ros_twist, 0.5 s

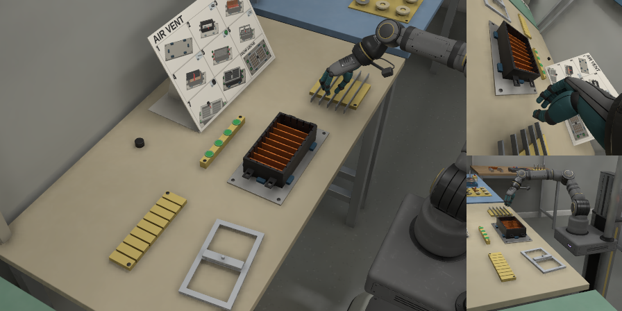R 455 -235 962, 17 1 -99, 78 61 14, 13, tips 13 27 104, 20 52 106, 5 52 105. Base. Camera 75 924 1922, 36 -60 -71, -86 -50 -2

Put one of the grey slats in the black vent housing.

twist: {linear: {x: 0.073, y: -0.130, z: -0.012}, angular: {x: 0.06, y: 0.17, z: -0.68}}
gripper: {position: 0.013}
thumb: {thumb_x: 0.000, thumb_y: 0.000, thumb_z: 0.000}
index: {index_x: 0.000, index_y: 0.000, index_z: 0.000}
middle: {middle_x: 0.000, middle_y: 0.000, middle_z: 0.000}
cmd_vel: {linear: {x: 0.000, y: 0.000}, angular: {z: 0.000}}
